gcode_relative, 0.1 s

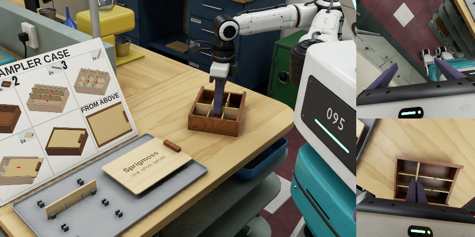R 164 -503 46, 1 0 -100, -47 -88 0, 3. L 248 278 331, 0 0 -100, 0 -100 0, 128. Base. Camera 526 456 638, -20 -83 -53, -97 23 1

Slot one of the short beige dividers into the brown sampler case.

T1 G91 G1 X0.1 Y-0.3 Z-0.7 A0.0 B0.0 C0.0 S0.0
